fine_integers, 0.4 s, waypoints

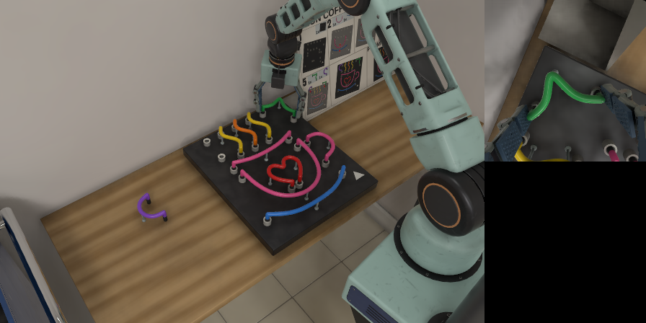R 583 -195 825, 6 -8 -99, -84 -55 0, 98. Base. Camera -51 547 1695, 48 -46 -75, -69 -72 0
58322,-19452,82521,27190,-14713,1431,9800,0,0,0

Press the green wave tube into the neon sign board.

58177,-19314,82121,27205,-14730,1366,11218,9,1,1
